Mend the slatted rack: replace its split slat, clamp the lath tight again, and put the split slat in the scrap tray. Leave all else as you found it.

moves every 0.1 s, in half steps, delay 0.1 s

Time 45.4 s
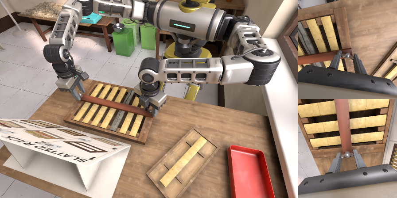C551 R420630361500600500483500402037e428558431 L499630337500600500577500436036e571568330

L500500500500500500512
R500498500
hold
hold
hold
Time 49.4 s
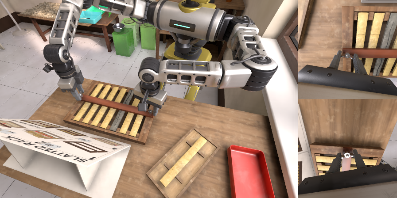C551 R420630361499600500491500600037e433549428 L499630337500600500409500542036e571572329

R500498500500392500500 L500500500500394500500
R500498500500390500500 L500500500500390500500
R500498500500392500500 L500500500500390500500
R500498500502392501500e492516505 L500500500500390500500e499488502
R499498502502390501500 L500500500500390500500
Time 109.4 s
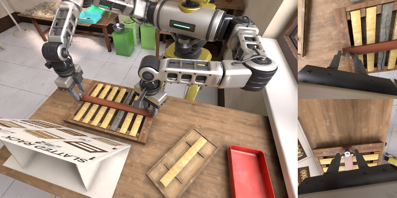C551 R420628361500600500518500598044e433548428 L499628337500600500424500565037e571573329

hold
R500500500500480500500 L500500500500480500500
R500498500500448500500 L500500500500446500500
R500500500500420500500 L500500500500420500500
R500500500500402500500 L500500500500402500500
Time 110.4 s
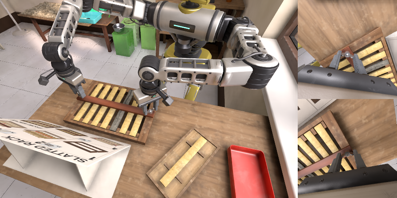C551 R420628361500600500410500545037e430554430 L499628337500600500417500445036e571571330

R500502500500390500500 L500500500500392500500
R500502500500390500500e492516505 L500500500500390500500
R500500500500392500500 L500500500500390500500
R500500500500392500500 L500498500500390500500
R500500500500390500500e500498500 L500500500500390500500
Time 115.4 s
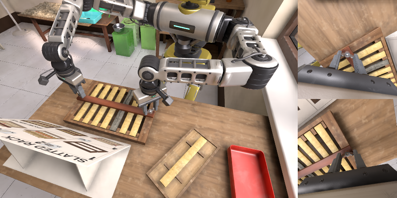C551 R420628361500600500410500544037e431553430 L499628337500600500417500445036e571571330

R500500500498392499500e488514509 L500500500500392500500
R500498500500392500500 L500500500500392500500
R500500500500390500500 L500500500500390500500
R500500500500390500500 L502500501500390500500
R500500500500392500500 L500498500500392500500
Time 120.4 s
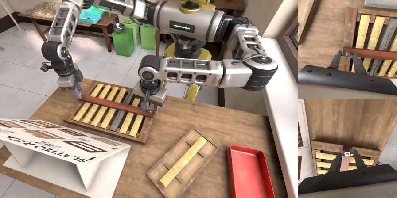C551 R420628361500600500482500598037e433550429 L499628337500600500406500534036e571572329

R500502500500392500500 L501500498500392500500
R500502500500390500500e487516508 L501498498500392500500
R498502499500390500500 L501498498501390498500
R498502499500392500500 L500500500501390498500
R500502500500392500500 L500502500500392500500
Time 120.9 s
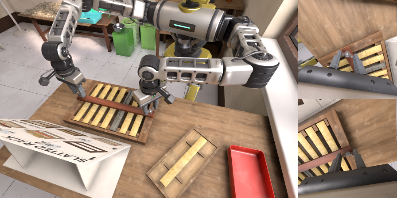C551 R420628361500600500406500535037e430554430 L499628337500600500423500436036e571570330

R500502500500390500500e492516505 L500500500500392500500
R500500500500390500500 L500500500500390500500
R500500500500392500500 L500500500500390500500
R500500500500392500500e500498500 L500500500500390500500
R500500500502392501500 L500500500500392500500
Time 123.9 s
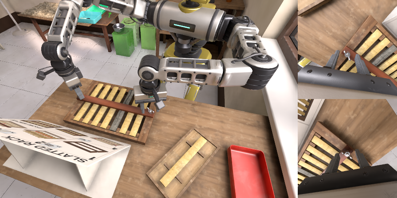C551 R420628361500600500449500586049e433548428 L499628337500600500400500499048e571571330

R500500500500598500500e500500500 L500500500500598500500
R500500500500584500500e497502501 L500500500500584500500
R500500500500550500500 L500500500500550500500
R500500500
hold
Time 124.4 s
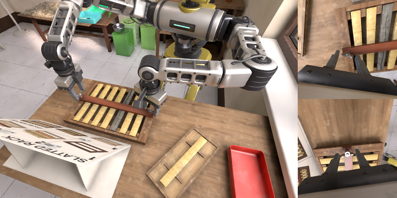C551 R420628361500600500518500598049e433548428 L499628337500600500423500564048e571572329

hold
R500500500500500500485 L500500500500500500485
hold
hold
hold
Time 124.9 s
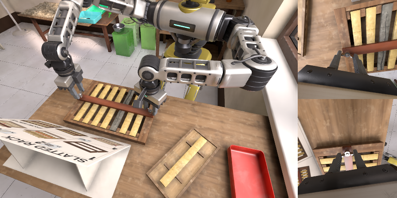C551 R420628361500600500518500598037e433548428 L499628337500600500424500564036e571572329

R500500500500494500500 L500500500500494500500
R500500500500464500500 L500500500500464500500
R500500500500432500500 L500498500500432500500
R500500500500410500500e488516509 L500498500500410500500
R500500500500398500500 L500500500500398500500
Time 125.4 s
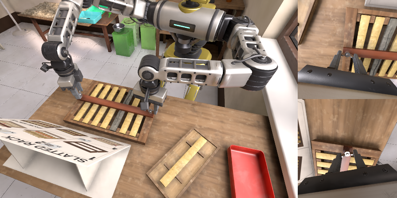C551 R420628361500600500482500598037e433549428 L499628337500600500406500533036e571572329

R499500502500392500500 L500500500500392500500
R500500500500390500500 L500500500500390500500
R500500500500390500500e492518505 L500500500500390500500
R500500500500392500500 L500500500500392500500
R500500500500392500500 L500500500500392500500e502490501
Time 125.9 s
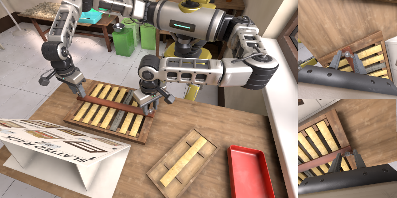C551 R420628361500600500410500544037e430553430 L499628337500600500417500445036e571571330

R502498501500390500500 L500500500500390500500
R500498500500390500500e494514506 L502500501500390500500
R500500500500390500500 L502500501500390500500
R498500499500392500500e500498500 L500500500500392500500
R500498500500394500500 L499500502500394500500
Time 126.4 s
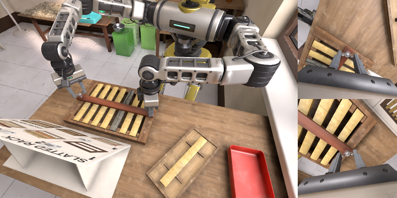C551 R420628361500600500423500437037e428557431 L499628337500600500516500401036e571569330

R500498500499402502500 L500500500500400500500
R500500500500416500500e503496499 L500500500503416499500
R500500500502450501500 L500498500502450501500
R500500500500482500500
L500500500498498499500
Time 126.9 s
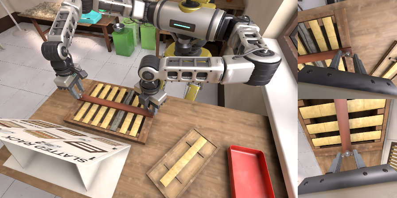C551 R420627361500600500481500402037e429556431 L499628337500600501576501435036e571568330

L500500500
hold
R500500500502502501512 L500500500502500501514
L500500500502500501512
R500500500500500500500 L500500500500500500500
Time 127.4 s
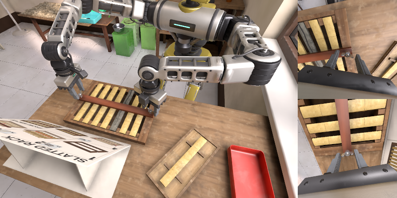C551 R420627361500600500482500402049e429556431 L499628337500600500577501436050e571568330

hold
R500498500500502500500 L500500500500502500500
R500498500500514500500 L501498498500514500500
R500496500500528500500 L501496498500524500500
R500492500500536500500 L502492501500528500500
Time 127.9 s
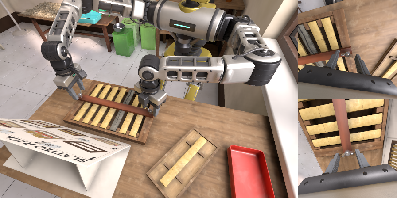C551 R420627361500600500475500403049e429555431 L499627337500600500572500431048e571568330

R501490498500536500500 L501490503500530500500
R501488498500534500500 L500488500500530500500
R500486500499534502500 L500486500500530500500
R502486501500536500500 L500486500500530500500
R502486501500536500500 L500486500500530500500
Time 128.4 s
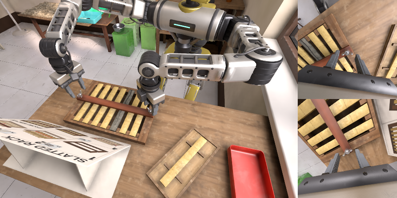C551 R420624361499600500444500417049e430553431 L500624337500600500549500413048e571567330

R500488500500534500500 L498488499500528500500
R500490500500534500500 L498490499500528500500
R500492500500536500500 L498492499500530500500
R502494501500536500500 L497494501500530500500
R503498499500534500500 L497496503500530500500
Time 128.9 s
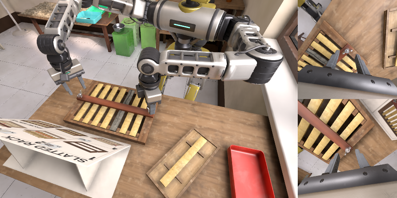C551 R420621361500600500419500441049e431550431 L499621337500600500523500403048e571566330

R503500497500534500500 L494500504500528500500
R503500499500534500500e500500500 L494502506500528500500
R504500499498534499500 L491500507500530500500
R505502498498536499500 L488498509500530500500
R507500498501536498500 L487500508500528500500
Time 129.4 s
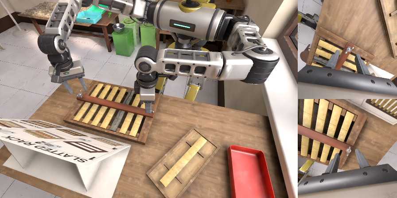C551 R421621361500600499404500471049e432549430 L497621338500600500494500400048e569567331

R507498498501534498500 L487500506500528500500
R508500496499534497500 L487500508500530500500
R510502497499534496500 L486500510500530500500
R509500499499534496500 L484500509500530500500
R510500497499536497500 L483500511499530502500
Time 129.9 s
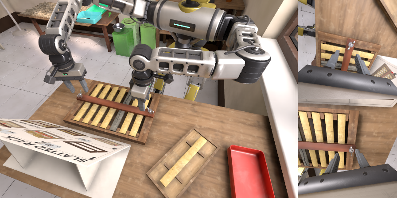C551 R424621360503600499400503504049e433547429 L493621341500600500467501406048e565567332

R511500498501536498500 L483500513499528502500
R511500498501534496500 L483500511500528500500
R512500496501534496500e503502499 L483500511500530500500
R512500496501534496500 L481502512500530500500e481496510
R512500496501534496500 L481500512500528500500
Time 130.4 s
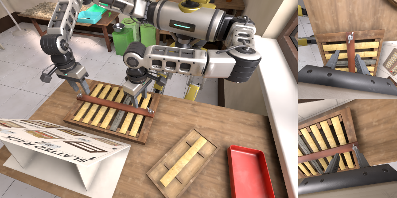C551 R427621359505600499407505538049e434546429 L489621344500600500441500419048e561568334

R510500495501536498500 L481500512500528500500
R512502496501536496500 L483500513500530500500
R511502498501534496500 L481502512500530500500
R511502498501534496500e498502499 L481504512500530500500
R511504498501534496500 L481506512500528500500
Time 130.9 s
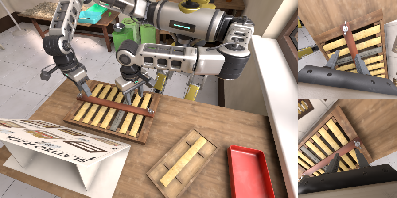C551 R430621358508600497425507566049e435545428 L483621347500600500421500439048e555568337

R510508497501534496500e496506499 L481508512499528502500
R510508495503534497500 L483510513499530502500
R511510498503534497500e497506497 L483512513500530500500
R510512497503536497500 L483512511500528500500
R507512498502536494500 L485514512500528500500
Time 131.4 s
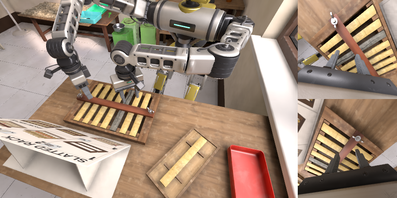C551 R433623357510599497449508585049e435546427 L479623350500600500408500461048e550569339

R510512497502534494500e498508499 L486514510500530500500
R510510497503534497500 L486514510500530500500
R509510499503534497500e496508499 L487512508500530500500
R507510498503534497500 L490510505500528500500
R505510498504534495500e497508497 L490510505500528500500
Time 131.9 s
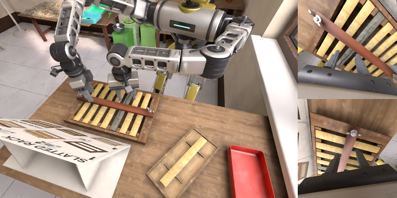C551 R435627357513599496484506598049e434547427 L474627353500600500400500491048e546572342

R506508496504534495500 L492510505500530500500
R504508499504534495500e498504499 L494508506500530500500
R504506499504534495500 L494506504499530502500
R504504499506536496500e498504499 L495504502499528502500
R503502499505532498500 L497502501500526500500
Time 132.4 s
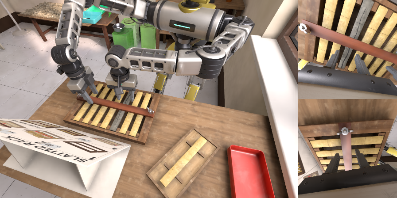C551 R437629356516599495517502598049e434548426 L472630354500600500402500520048e544573344

R500502500503520499500 L499500502500516500500
L500500500500506500500
hold
hold
R500500500500498500493 L500500500500500500483
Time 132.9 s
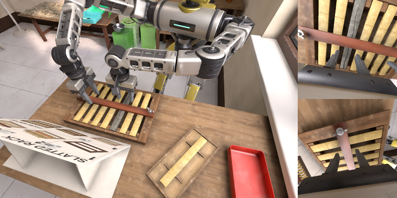C551 R437629356516599495530500596049e434548426 L472630355500600500404500530048e544574344

L500502500
R500502500 L499504502
R500506500 L501506503
R498508499 L502508501
R498508499 L501510498
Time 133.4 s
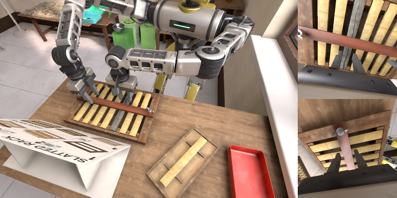C551 R437630356516599495529500596042e434549426 L472631355500600500405500530031e544574344

R500508500 L501512498
R500508500 L501512498
R500508500 L500510500
R499508497 L500510500
R498508499 L500512500
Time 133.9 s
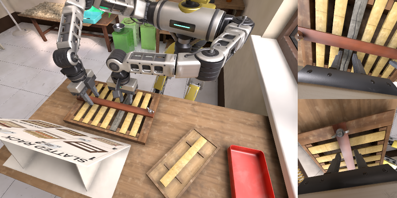C551 R437632356516599495529500596042e434550425 L472634355500600500404500530031e544576344

R500510500 L501512498
R500508500 L501510498
R500506500 L501508498
R500504500e494508504 L500506500
L500504500
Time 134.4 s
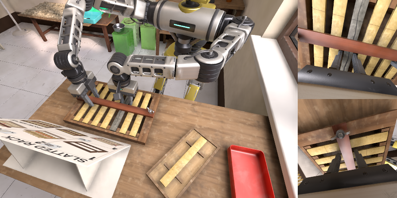C551 R436634356516599495529500596042e434551424 L473637354500600500404500530031e544577344

hold
hold
R500500500500500500460 L500500500500500500487
R500500500500500500460
R500500500500500500460 L498498499
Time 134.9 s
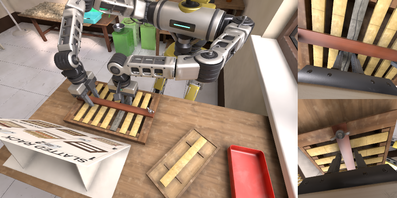C551 R436634356516599495529500596029e433552425 L472637354500600500404500530025e544577344

hold
L499498502500500500493
L500498500500500500504
hold
hold
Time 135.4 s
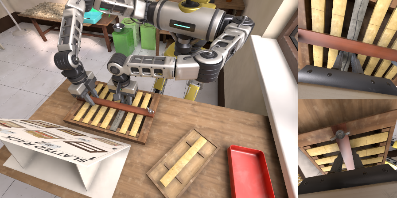C551 R436634356516599495529500596029e433552425 L472637354500600500404500530025e544577344

hold
hold
R500502500500500500500
hold
hold
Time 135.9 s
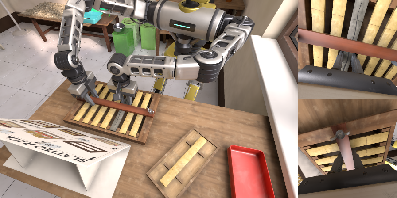C551 R436634356516599495529500596029e433552425 L472637354500600500404500530025e544577344

R500500500
R500498500
R500496500
R500494500
R500492500
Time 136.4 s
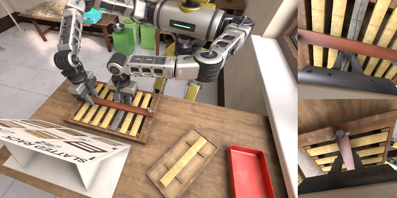C551 R436634356516599495529500596029e433552425 L472637354500600500404500530025e544577344

R501492498
R501492498
R500492500
R500492500
R500494500
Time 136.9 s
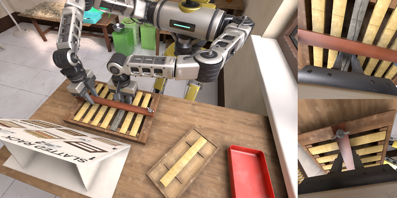C551 R436632356516599495529500596029e433551425 L472637354500600500404500530025e544577344

R502494501
hold
hold
hold
hold
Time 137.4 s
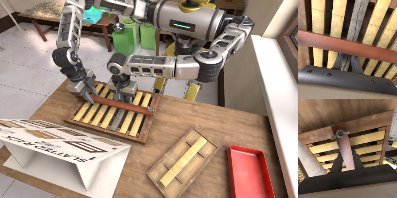C551 R437631356516599495529500596029e434550425 L472637354500600500404500530025e544577344

L499498502
L501494503
L502492501
L500492500
L498492499
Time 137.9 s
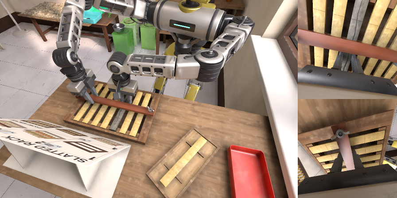C551 R437631356516599495529500596029e433550425 L472636354500600500404500530025e544577344

L499494502
L502496507
L503498510
L502500511
L502502511
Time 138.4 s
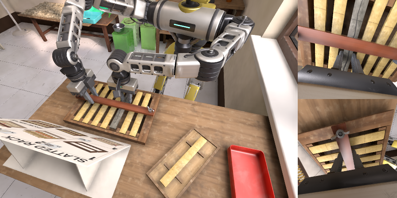C551 R436631356516599495529500596029e433550425 L473634356500600500404500530025e544576344

L503500510
L505500510
L505500510
L503500510
L503498510
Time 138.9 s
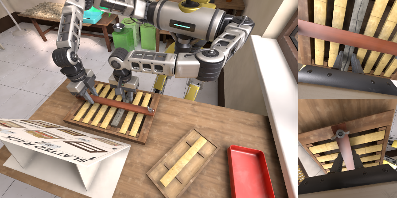C551 R436631356516599495529500596029e433550425 L474635359500600500404500530025e544576343

L504498512
L504500512
L505500510
L505500510
L503500510
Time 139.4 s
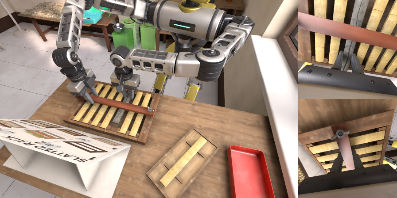C551 R436631356516599495529500596029e433550425 L475634362500600500404500530025e544576343

L502500511
L502500511
L502500511
L502500511
L504500512
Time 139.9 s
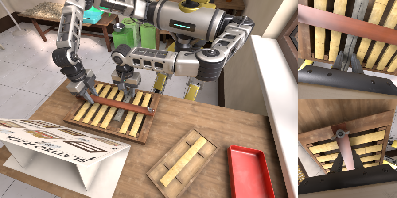C551 R436631356516599495529500596029e433550425 L475634365500600500404500530025e544576343

L505500510
L503500510
L503500510
L502500511
L502500511
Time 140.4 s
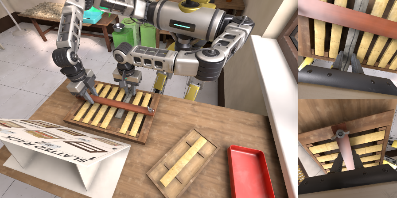C551 R436631356516599495529500596029e433550425 L476635368500600500404500530025e544575343

L502500511
L502498511
L504498512
L504500512
L503500510
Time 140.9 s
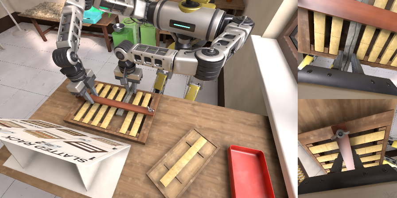C551 R436631356516599495529500596029e433550425 L477634371500600500405500530025e544575344

L503500510
L504500512
L504500512
L504500512
L503500510
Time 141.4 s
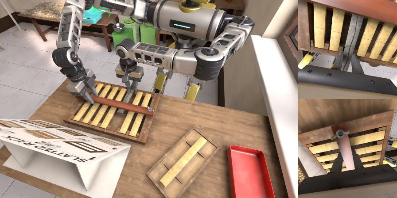C551 R436631356516599495529500596029e433550425 L478634374500600500404500530025e544575344

L503500510
L505500510
L505500510
L503500510
L503498510
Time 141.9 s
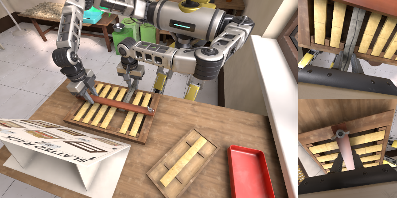C551 R436631356516599495529500596029e433550425 L479634377500600500404500530025e543575344

L504498512
L504500512
L505500510
L503500510
L503500510
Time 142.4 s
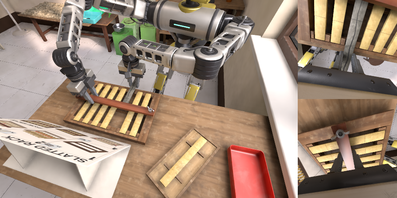C551 R436631356516599495529500596029e433550425 L480634380500600500404500530025e543575344

L504500512
L504500512
L502500511
L503500510
L503500510
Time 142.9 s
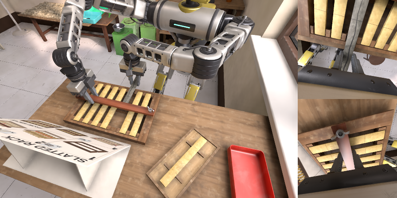C551 R436631356516599495529500596029e433550425 L481634383500600500404500530025e542575345

L502500511
L504500512
L504500512
L503500510
L503500510
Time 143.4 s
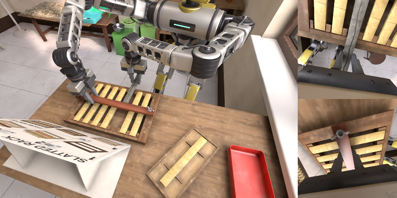C551 R437631356516599495529500596029e433550425 L482635386500600500404500530025e542575345

L502500511
L503500510
hold
hold
L502490501
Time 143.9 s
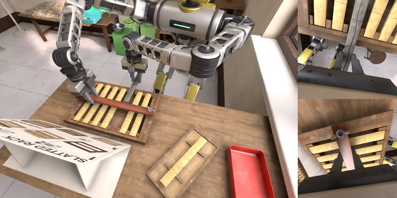C551 R436631356516599495529500596029e433550425 L483635388500600500404500530025e541575346

L503478503
L510470502
L520468499
L531470492
L537470486
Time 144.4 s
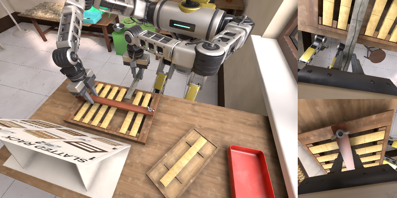C551 R436631356516599495529500596029e433550425 L486628388500600500404500530025e543572345

L545472482
L551474478
L556478469
L558482464
L558486457
